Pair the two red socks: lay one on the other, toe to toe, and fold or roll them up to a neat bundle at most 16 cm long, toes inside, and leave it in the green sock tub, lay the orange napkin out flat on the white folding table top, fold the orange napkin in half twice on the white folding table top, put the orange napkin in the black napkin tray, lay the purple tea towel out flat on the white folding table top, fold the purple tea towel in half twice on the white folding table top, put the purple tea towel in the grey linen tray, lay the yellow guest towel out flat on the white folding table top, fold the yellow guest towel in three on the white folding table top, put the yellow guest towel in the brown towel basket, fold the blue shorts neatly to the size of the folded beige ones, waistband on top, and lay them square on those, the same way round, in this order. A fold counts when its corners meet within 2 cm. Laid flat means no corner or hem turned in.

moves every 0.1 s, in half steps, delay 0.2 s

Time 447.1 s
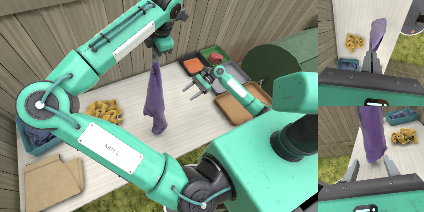C559 R539702387421537452448500585060e652714360 L495616365489599510543514411002e439584293

hold
hold
hold
hold
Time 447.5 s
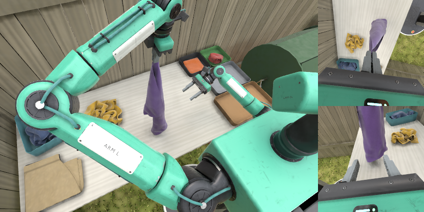C559 R539702387421538452448500585060e652714360 L494616365489599510543514411002e439584293

hold
hold
hold
hold
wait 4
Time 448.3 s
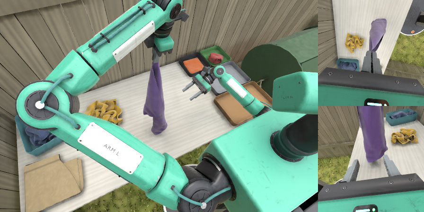C559 R539702387421538452448500585060e652714360 L495616365489599510543514411002e439584293

hold
hold
hold
hold
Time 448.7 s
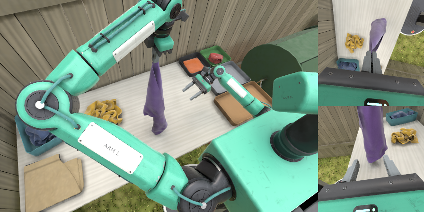C559 R539702387421538452448500585060e652714360 L495616365489599510543514411002e439584293

hold
hold
hold
hold
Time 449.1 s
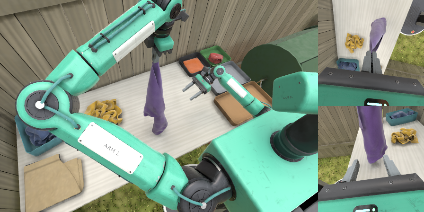C559 R539702387421538452448500585060e652714360 L495616365489599510543514411002e439584293

hold
hold
L502500496508500490500
L502500498514498478500
L498500496517498472500
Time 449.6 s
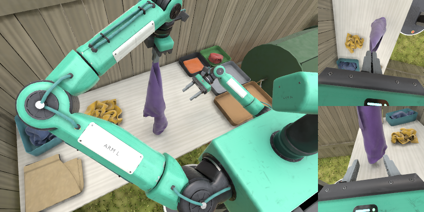C559 R539702387421538452448500585060e652714360 L495616365489599510543514411002e439584293

L498500496519500472500
L502500498519498474500e471534461
L504500498517498474500e473532461
L504498498517498474500
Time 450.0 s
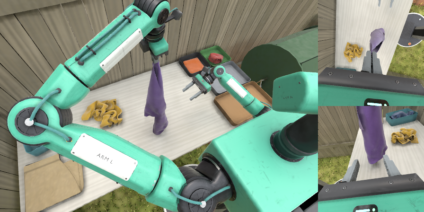C559 R539702387421538452448500585060e652714360 L494617365506597522547516413002e433591286

L502498496519500472500
L502498496519500472500
R500498498 L500500496517498474500
L502498498517498474500
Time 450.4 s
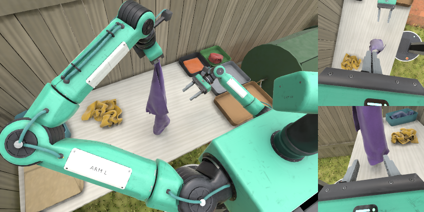C559 R539702387421537452448500585060e652714360 L495617365524591534551518416002e427598278

L504496498517498474500
L502496498517498474500
L502496498519498474500
L500496496519498472500e491534456
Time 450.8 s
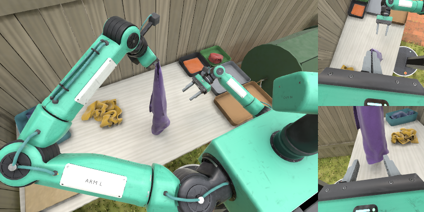C559 R539702387421538452448500585060e652714360 L495617365540580545556518419002e423607269

L500494496517500474500
L500494498510500484500
hold
hold
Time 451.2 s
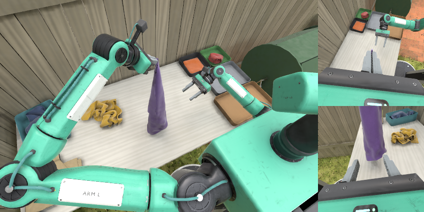C559 R539702387421538452448500585060e652714360 L494616365554564555560517422002e421614260

hold
hold
hold
L504500496
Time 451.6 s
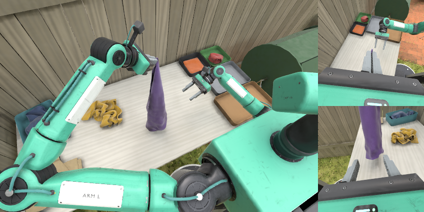C559 R539702387421538452448500585060e652714360 L494616365555562556560516422002e421615259

L506500496
hold
hold
hold
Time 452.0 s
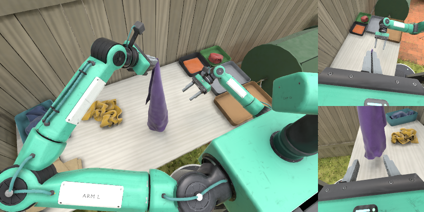C559 R539702387421538452448500585060e652714360 L494616365555562556560516422002e421615259

hold
hold
hold
hold
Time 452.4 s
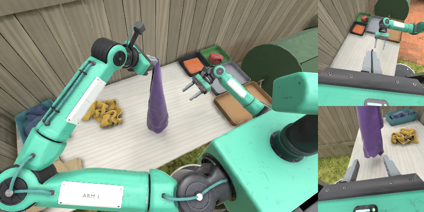C559 R539702387421538452448500585060e652714360 L495616365555562556560516422002e420615259

hold
hold
hold
hold
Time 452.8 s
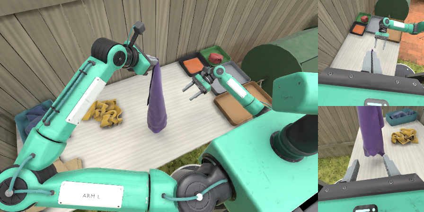C559 R539702387421538452448500585060e652714360 L495616365555562556560516422002e421615259

hold
hold
hold
hold
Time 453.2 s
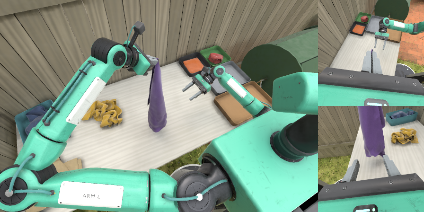C559 R539702387421538452448500585060e652714360 L495616365555562556560516422002e421615259

hold
hold
hold
hold
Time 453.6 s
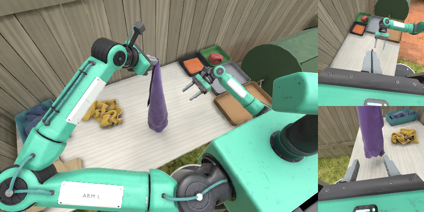C559 R539702387421538452448500585060e652714360 L495616365555562556560516422002e421615259

hold
hold
hold
hold
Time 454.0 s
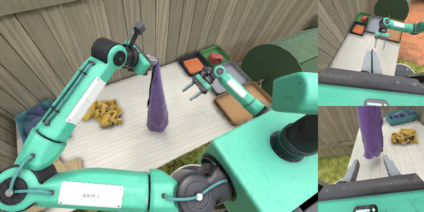C559 R539702387421538452448500585060e652714360 L495616365555562556560516422002e421615259

hold
hold
hold
hold
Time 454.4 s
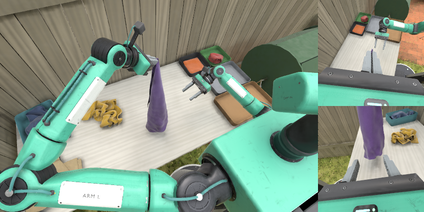C559 R539702387421538452448500585060e652714360 L495616365555562556560516422002e421615259

hold
hold
hold
hold
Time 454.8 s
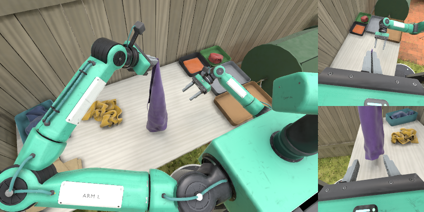C559 R539702387421538452448500585060e652714360 L495616365555562556560516422002e421615259

hold
hold
hold
hold
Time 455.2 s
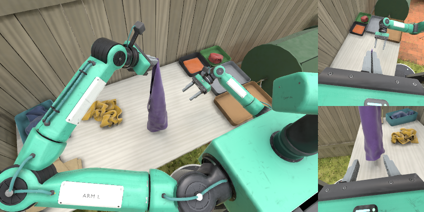C559 R539702387421538452448500585060e652714360 L495616365555562556560516422002e421615259

hold
hold
hold
hold
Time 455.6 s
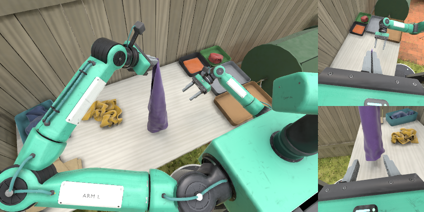C559 R539702387421538452448500585060e652714360 L495616365555562556560516422002e421615259

hold
hold
hold
hold
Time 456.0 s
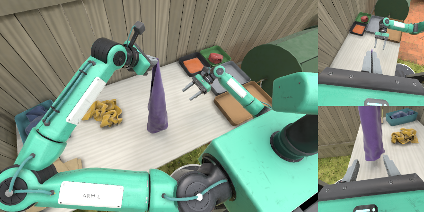C559 R539702387421538452448500585060e652714360 L495616365555562556560516422002e421615259

hold
hold
hold
hold
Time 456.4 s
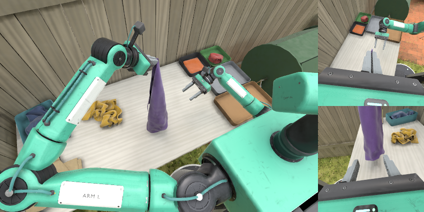C559 R539702387421538452448500585060e652714360 L495616365555562556560516422002e421615259

hold
hold
hold
hold
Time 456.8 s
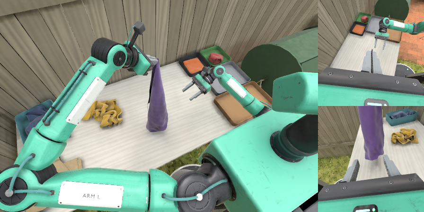C559 R539702387421538452448500585060e652714360 L495616365555562556560516422002e421615259

hold
hold
hold
hold
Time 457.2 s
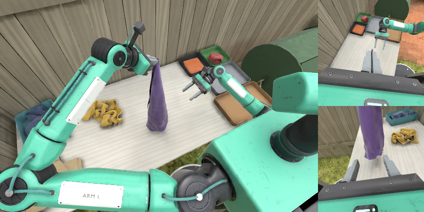C559 R539702387421538452448500585060e652714360 L495616365555562556560516422002e421615259

R504506502500498500500 L508496496502510500500
R506512506500496500500 L512496496502520500500
R508514510500494500500 L514498496500526500500
R508516512500494500500 L514498496500526500500
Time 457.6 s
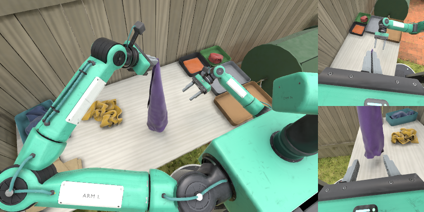C559 R539703387421538451448500585060e652714360 L495616364556562555558517421002e420615259

R508516510500494500500 L512496496500526500500
R508514508500494500500 L514498494500526500500
R508514508500494500500 L514496492500526500500
R508514510500494500500 L512498492500526500500e503500528
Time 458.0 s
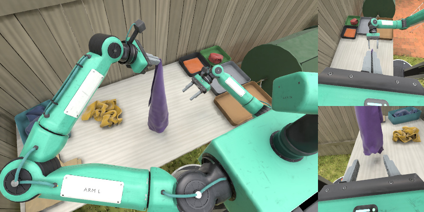C559 R540706390423537448444500583060e651714362 L497616364566562543542517411002e421617264

R506514510500494500500 L512498494500524500500
R506516510500494500500 L512496494500524500500
R508516508500494500500 L512498494500526500500
R510512508502494500500 L512498494500526500500
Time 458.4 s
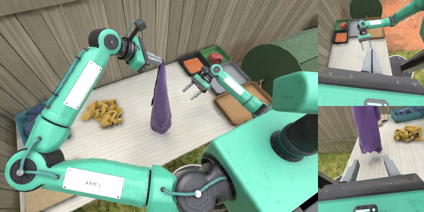C559 R541710392426537445440500580060e650713363 L499616363573562530525517405002e421618270

R510512510502494500500 L512496492500526500500
R508514510500494500500 L512496492500526500500
R506516510 L512498492500526500500
R506514510500496500500 L510498494500524500500
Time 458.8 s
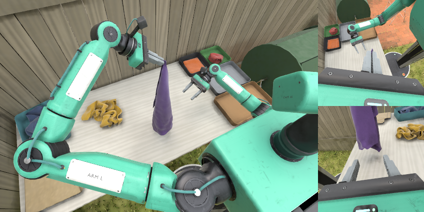C559 R543713395428538441437500577060e649712365 L501615362577562516507517402002e422619277

R508514510500494500500 L510496492500526500500e511496536
R508516510500494500500 L512496492500526500500
R506516510500494500500 L512496492500524500500
R506514510502494500500 L510496492500524500500
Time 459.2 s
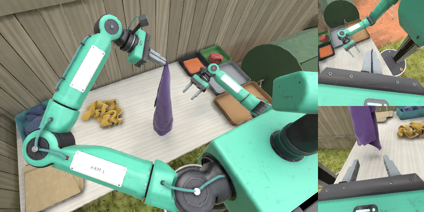C559 R544717397431537439434500575060e648711366 L503615361579562501488517402002e424619284

R506514508502494500500 L508496492500526500500
R508514508500494500500 L508496492500526500500
R508514508500494500500 L508496494500526502500
R508514508500494500500 L508498494500524502500
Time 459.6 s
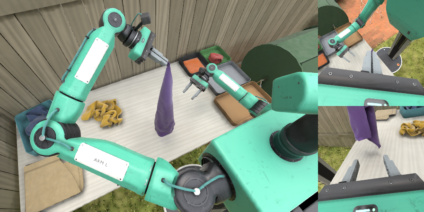C559 R545720400433538436430500572060e646711368 L505615360578561486470517406002e426620291

L508498494500516500500
hold
hold
hold
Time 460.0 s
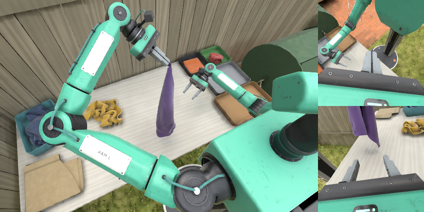C559 R546723402436537433428500569060e644710370 L506615359574562474455517412002e429620297

hold
hold
hold
L500500500
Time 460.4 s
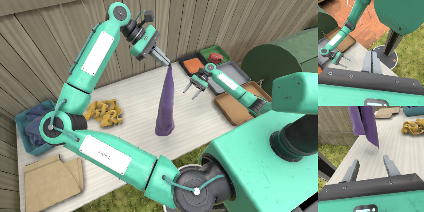C559 R546723402436537433428500569060e645710370 L506614359574562474455517412002e429620297

Le500494500
hold
hold
hold
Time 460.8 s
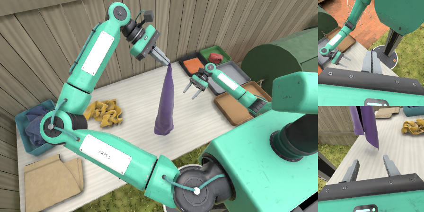C559 R546723402436537433428500569060e645709370 L506615360574562474455517412002e429619297

hold
hold
hold
hold
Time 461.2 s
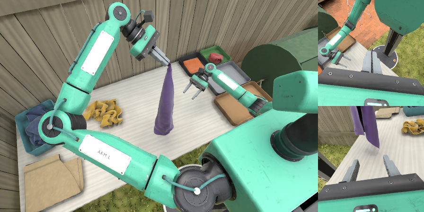C559 R546723402436537433428500569060e644709370 L506615359574562474455517412002e429619297

hold
hold
hold
hold
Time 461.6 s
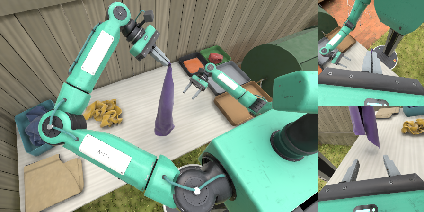C559 R546723402436537433428500569060e644709370 L506615359574562474455517412002e429619297

hold
hold
hold
hold
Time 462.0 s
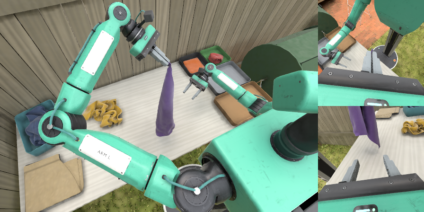C559 R546723402436537433428500569060e644709370 L506615359574562474455517412002e429619297

hold
hold
hold
hold
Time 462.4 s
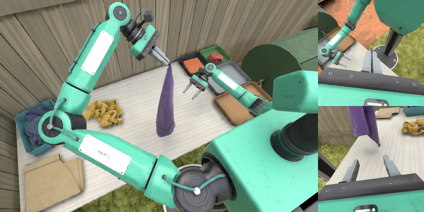C559 R546723402436537433428500569060e644709370 L506615359574562474455517412002e429619297

hold
hold
hold
hold
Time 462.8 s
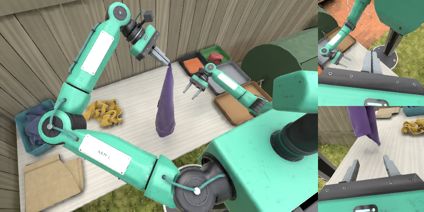C559 R546723402436537433428500569060e644709370 L506615359574562474455517412002e429619297

hold
hold
hold
hold
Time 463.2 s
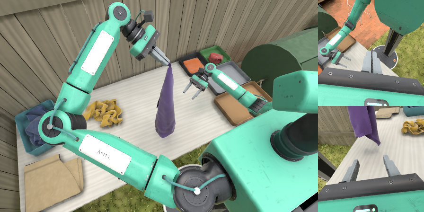C559 R546723402436537433428500569060e644709370 L506615359574562474455517412002e429619297

R496500488498494500503 L506498494500506500500
R491500476496488502496 L510498492500512500500
R489498474496486504500 L512498494500516500500
R489498476496486502492 L512498494500516500500
R489498474496484502500 L514500492500516500500
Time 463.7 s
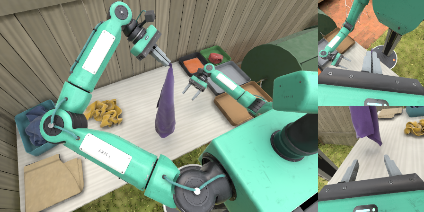C559 R545723399439536430425500566062e643709370 L507615359573562471451517414002e430619299

R489500474496484504500 L514500492500516500500
R493500474496486502500 L514498492500516500500
R491498474496486502497 L514496492500516500500
R491498474496486504507 L514498492500516500500
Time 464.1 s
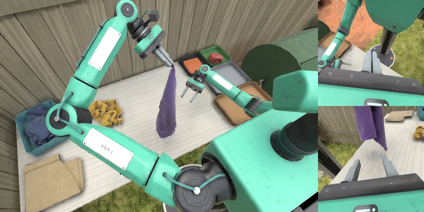C559 R542723394446532422418501557054e638709370 L509615358569562462442517421002e432619303

R491498474496486504500e482492514 L512498492500516500500
R491500472496486502500e486488518 L512498492500516500500
R491498474496486502496e482488518 L512498492500516500500
R491498474496484502500e476490513 L512500492500516502500
